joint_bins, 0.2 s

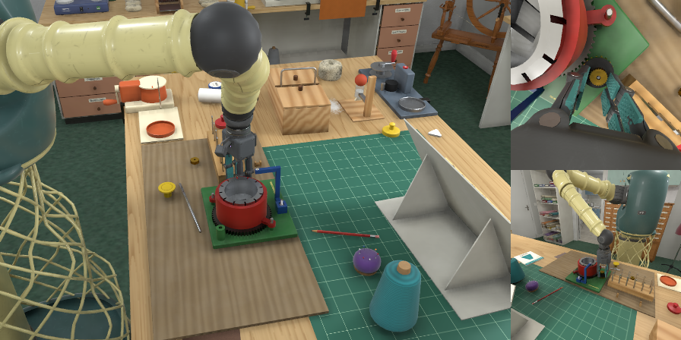R joints 108 40 40 117 -94 -50 59, 615 -200 68, -1 0 -100, -24 97 0, 32. Torso joints 842. Base. Camera 218 -1276 919, 31 75 -58, 92 -38 0

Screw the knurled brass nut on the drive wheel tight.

127 125 127 128 127 129 73 74 131 128 128 128
